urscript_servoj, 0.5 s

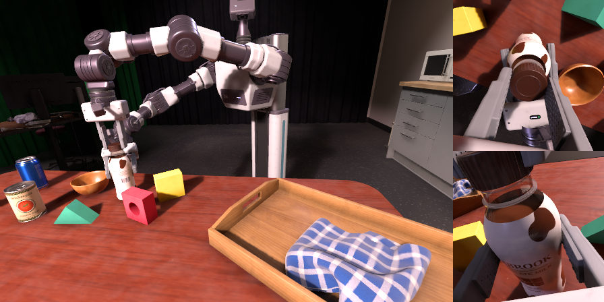R joints 68 16 -86 58 -14 32 -120, 662 118 98, 18 96 -23, 98 -19 0, 64. L joints 109 -5 -137 39 -73 49 11, 658 102 175, 0 0 -100, 84 -54 0, 41. Torso joints 618. Camera 719 794 373, -52 -77 -35, -82 58 -5
servoj([1.1795, 0.2729, -1.5013, 1.0117, -0.2484, 0.5547, -2.0958]) # right
rq_move(97) # right
servoj([1.9077, -0.0903, -2.3934, 0.6807, -1.2654, 0.8577, 0.1944]) # left
rq_move(156) # left
set_torso([0.618])

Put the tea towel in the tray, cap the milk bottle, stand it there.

servoj([1.1791, 0.2734, -1.5022, 1.0138, -0.2465, 0.5539, -2.0997]) # right
rq_move(152) # right
servoj([1.9085, -0.0902, -2.3929, 0.6809, -1.2653, 0.8570, 0.1936]) # left
rq_move(204) # left
